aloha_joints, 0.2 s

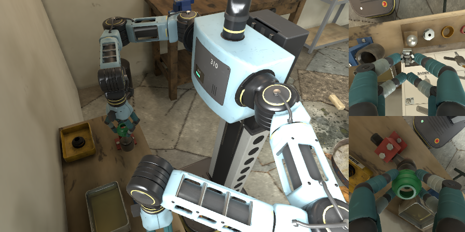R joints 85 31 -88 110 -94 91 123, 408 -60 162, 0 0 -100, -71 70 0, 25, tips 20 -20 130, 19 21 130, -19 25 131, -19 -25 131. L joints 71 72 -66 117 -92 98 124, 417 304 194, 0 0 -100, 16 99 0, 19, tips 19 18 131, 19 -17 131, -19 -7 127, -19 7 128. Torso joints 731. Base. Camera 457 494 778, -28 -63 -72, -91 41 0
[1.241, 1.263, -1.150, 2.045, -1.611, 1.710, 2.171, 0.17, 0.019, 0.018, 0.131, 0.019, -0.017, 0.131, -0.019, -0.007, 0.127, -0.019, 0.007, 0.128, 1.485, 0.539, -1.531, 1.916, -1.641, 1.595, 2.151, 0.23, 0.020, -0.020, 0.130, 0.019, 0.021, 0.130, -0.019, 0.025, 0.131, -0.019, -0.025, 0.131, 0.731, 0.000, 0.000, 0.000]

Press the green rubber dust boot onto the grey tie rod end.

[1.242, 1.262, -1.150, 2.045, -1.611, 1.710, 2.171, 0.03, 0.019, 0.009, 0.128, 0.022, -0.003, 0.126, -0.019, -0.005, 0.126, -0.019, 0.004, 0.126, 1.471, 0.538, -1.542, 1.912, -1.658, 1.582, 2.149, 0.09, 0.018, -0.002, 0.124, 0.023, -0.012, 0.114, -0.015, -0.012, 0.112, -0.015, 0.012, 0.112, 0.731, 0.000, 0.000, 0.000]
